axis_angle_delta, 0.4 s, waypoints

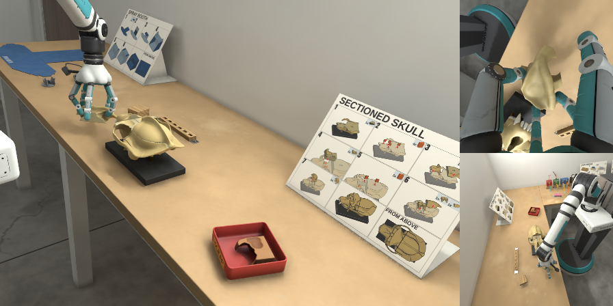R 551 310 962, -10 -14 -99, 91 -42 -4, 71, tips 0 -42 146, 97 -32 141, 26 35 146, -27 36 147, -97 -31 141. Base. Camera -46 -749 1461, 69 56 -46, 67 -74 11

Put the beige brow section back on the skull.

position: 0.0 0.0 0.7; rotation: -0.56 0.79 -0.24 0.1; gripper: 5.6; thumb: 0.0 0.8 -0.2; index: -0.8 0.3 0.5; middle: -0.7 -0.5 -0.2; ring: 0.7 -0.8 -0.2; little: 0.7 0.2 0.4
base: 0.0 0.0 0.0
